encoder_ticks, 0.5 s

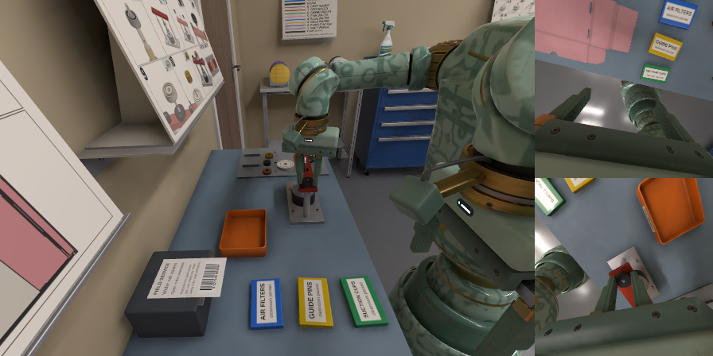R joints 92 22 -79 106 -138 124 147, 447 -56 121, 0 -1 -100, 95 -31 1, 25. L joints 101 69 -73 136 -122 128 -157, 346 272 188, 0 0 -100, 0 -100 0, 110. Torso joints 279. Base. Camera 531 438 434, 2 -85 -53, -100 1 -4
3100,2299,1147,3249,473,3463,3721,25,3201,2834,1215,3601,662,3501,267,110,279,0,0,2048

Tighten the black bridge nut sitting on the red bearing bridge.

3045,2290,1206,3251,386,3538,4010,36,3198,2834,1214,3601,661,3498,268,110,281,0,0,2048
